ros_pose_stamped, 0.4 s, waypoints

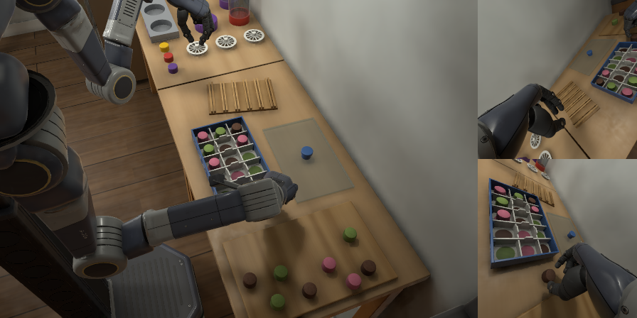R 458 -129 47, 2 3 -100, 66 75 3, 18, tips 15 23 124, 15 70 125, 6 44 74, -10 40 66, -21 39 60. L 399 325 211, 0 0 -100, -94 33 0, 13, tips 15 -33 124, 24 -61 126, 6 -61 126, -10 -40 66, -22 -39 59. Base. Camera 249 -578 852, 18 59 -79, 96 -29 0
right_pose: {position: {x: 0.4579, y: -0.1294, z: 0.0469}, orientation: {x: 0.353, y: 0.935, z: 0.017, w: 0.005}}
right_gripper: {position: 0.0184}
right_thumb: {thumb_x: 0.0151, thumb_y: 0.0235, thumb_z: 0.1245}
right_index: {index_x: 0.0152, index_y: 0.0700, index_z: 0.1253}
right_middle: {middle_x: 0.0061, middle_y: 0.0437, middle_z: 0.0741}
right_ring: {ring_x: -0.0095, ring_y: 0.0402, ring_z: 0.0660}
right_little: {little_x: -0.0213, little_y: 0.0391, little_z: 0.0595}
left_pose: {position: {x: 0.3990, y: 0.3250, z: 0.2114}, orientation: {x: 0.577, y: -0.817, z: 0.000, w: 0.002}}
left_gripper: {position: 0.0131}
left_thumb: {thumb_x: 0.0152, thumb_y: -0.0329, thumb_z: 0.1241}
left_index: {index_x: 0.0241, index_y: -0.0609, index_z: 0.1256}
left_middle: {middle_x: 0.0065, middle_y: -0.0611, middle_z: 0.1256}
left_ring: {ring_x: -0.0097, ring_y: -0.0404, ring_z: 0.0660}
left_little: {little_x: -0.0217, little_y: -0.0392, little_z: 0.0592}
base: {forward: 0.0000, left: 0.0000, turn_left: 0.000}

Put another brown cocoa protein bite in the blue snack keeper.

right_pose: {position: {x: 0.4591, y: -0.1274, z: 0.0323}, orientation: {x: 0.353, y: 0.935, z: 0.017, w: 0.005}}
right_gripper: {position: 0.0211}
right_thumb: {thumb_x: 0.0151, thumb_y: 0.0215, thumb_z: 0.1245}
right_index: {index_x: 0.0152, index_y: 0.0720, index_z: 0.1253}
right_middle: {middle_x: 0.0057, middle_y: 0.0441, middle_z: 0.0741}
right_ring: {ring_x: -0.0095, ring_y: 0.0402, ring_z: 0.0662}
right_little: {little_x: -0.0211, little_y: 0.0391, little_z: 0.0596}
left_pose: {position: {x: 0.3992, y: 0.3247, z: 0.2114}, orientation: {x: 0.577, y: -0.817, z: 0.000, w: 0.002}}
left_gripper: {position: 0.0132}
left_thumb: {thumb_x: 0.0153, thumb_y: -0.0333, thumb_z: 0.1241}
left_index: {index_x: 0.0241, index_y: -0.0602, index_z: 0.1256}
left_middle: {middle_x: 0.0065, middle_y: -0.0608, middle_z: 0.1251}
left_ring: {ring_x: -0.0097, ring_y: -0.0404, ring_z: 0.0656}
left_little: {little_x: -0.0215, little_y: -0.0393, little_z: 0.0588}
base: {forward: 0.0001, left: 0.0000, turn_left: 0.000}
